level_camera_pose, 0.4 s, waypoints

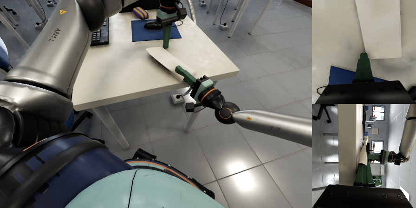R 88 326 379, -55 -1 84, 6 -100 3, 0. L 44 320 534, -1 100 1, -84 0 -54, 0. Camera 1082, 0 83 56, 100 0 0
R522581345445499584506400503000 L511580383499600501416500446000

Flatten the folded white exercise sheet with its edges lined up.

R522582345445499583507400504000 L511574384499600501416500446000
